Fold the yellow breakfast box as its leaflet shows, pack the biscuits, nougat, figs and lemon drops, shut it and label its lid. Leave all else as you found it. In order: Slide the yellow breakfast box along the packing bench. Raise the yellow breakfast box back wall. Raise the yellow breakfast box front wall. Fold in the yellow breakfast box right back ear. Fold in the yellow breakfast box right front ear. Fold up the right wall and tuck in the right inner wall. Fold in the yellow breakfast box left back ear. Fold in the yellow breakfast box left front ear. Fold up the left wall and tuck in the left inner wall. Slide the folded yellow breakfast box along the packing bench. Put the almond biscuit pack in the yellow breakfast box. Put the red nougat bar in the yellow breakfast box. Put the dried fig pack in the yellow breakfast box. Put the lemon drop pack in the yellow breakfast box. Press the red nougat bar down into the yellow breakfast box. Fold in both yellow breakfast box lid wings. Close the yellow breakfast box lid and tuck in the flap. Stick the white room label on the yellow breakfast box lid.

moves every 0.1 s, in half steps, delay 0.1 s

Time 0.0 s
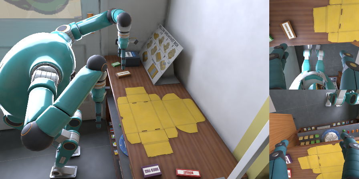C537 R476648406500600500487500599126t500425646i512574647m488574647e438624352 L495638504500600500513500401126t500575645i512426647m488426647e476599574

hold
R500496500 L500496500
R500488500e500488500 L500486500e503498496
R500476500e497476499 L500474500e503490496
R500464500e496464500 L499464498e500478496
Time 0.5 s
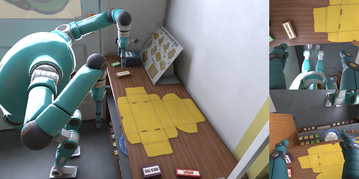C537 R476646406500600500487500599126t500425646i512574647m488574647e438623352 L495636504500600500513500401126t500575645i512426647m488426647e477598574

R498454501499500498500e498458501 L498456501501500497500e499474494
R498452501e498456501 L498450501e497468495
R500456500e496456500 L500456500e495464496
R500460500e493456499 L500462500e494464497
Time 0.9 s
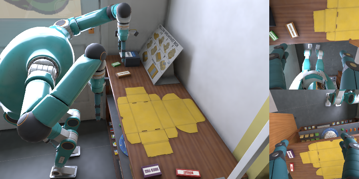C537 R476635406501600500487500599126t500425646i512574647m488574647e437614353 L495625504501600500513500401126t500575645i512426647m488426647e476592573

R500466500502500499500e493462499 L500466500e495468498
R500462500e490456498 L499460498e494462497
R500456500e488446499 L499454498e489454497
R499462498e489450501 L498462501e490462498
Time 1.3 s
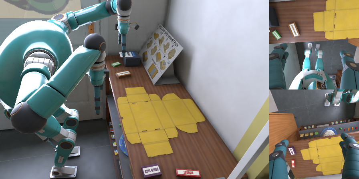C537 R476626406502600501487500599126t500425646i512574647m488574647e436604352 L495616504501600500513500401126t500575645i512426647m488426647e475584572

R500468500e491460500 L498468501e493468499
R500470500499500498500e491460500 L500470500499500498500e490468498
R500470500e488458499 L500470500e490468498
R498472501e488458499 L500470500e489468497
